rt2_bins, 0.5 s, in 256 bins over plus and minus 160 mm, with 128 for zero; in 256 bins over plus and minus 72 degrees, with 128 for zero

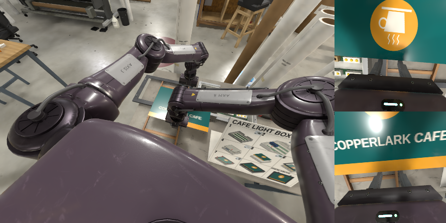R 356 125 969, 9 2 -100, 25 -97 0, 45. L 613 189 968, -9 -3 -100, -25 97 0, 42. Base. Head 32 60. Camera 115 37 1572, 42 26 -87, 52 -85 0

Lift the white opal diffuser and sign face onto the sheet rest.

0 128 128 128 128 128 128 151 128 128 128 128 128 128 157 111 132 128 128 128
